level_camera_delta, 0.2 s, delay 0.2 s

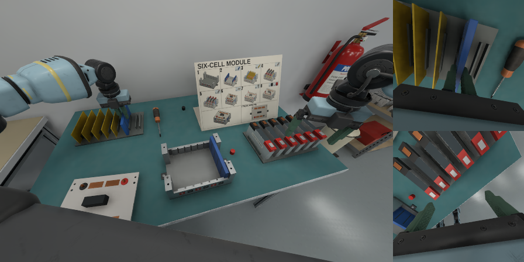R 355 313 264, 0 100 -1, 96 0 -27, 110. L -339 408 464, -1 100 -1, 97 1 26, 11. Base. Head 9 48. Camera 476, 0 74 67, 100 0 0

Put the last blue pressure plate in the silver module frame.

R500500500 L500487500500500500489 B500500500
